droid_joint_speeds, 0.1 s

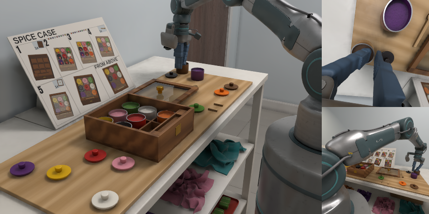R joints 20 61 48 4 73 -34, 724 -240 852, -2 7 -100, -22 97 8, 13. Torso joints 107. Base. Camera -175 806 1270, 63 -66 -41, -72 -69 0

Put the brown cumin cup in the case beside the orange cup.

[0.00, 0.05, -0.06, 0.00, 0.02, 0.00, 0.86, 0.000, 0.000, 0.000, 0.00]
